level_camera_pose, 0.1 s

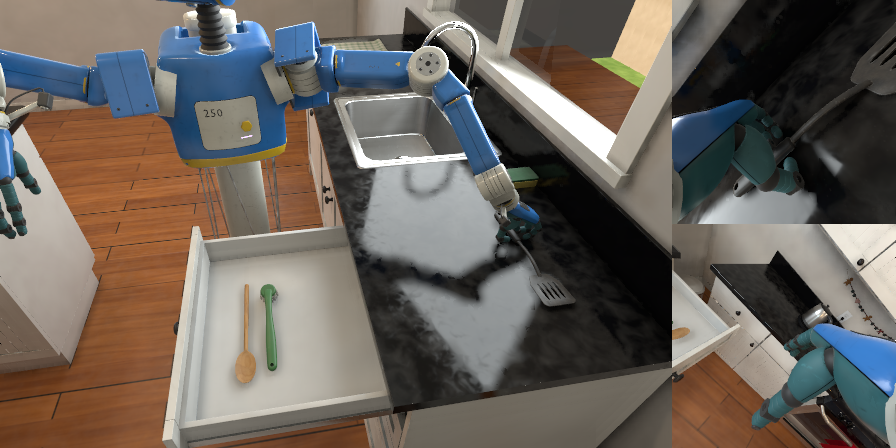R -545 463 568, 0 100 0, 26 0 -96, 96, tips 15 -12 123, 21 106 124, 4 106 125. L 477 774 808, 0 100 0, -99 0 -17, 23, tips 17 -21 107, 17 -73 108, 6 -43 74. Base. Camera 1681, 0 66 75, 100 0 0
R364616392500600500526500404096t500500500i500500500m500500500 L619694452500600500401500483023t500500500i500500500m500500500 B500500500

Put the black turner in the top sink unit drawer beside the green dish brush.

L619693452500600500401500483015t501495500i501505500m500500501
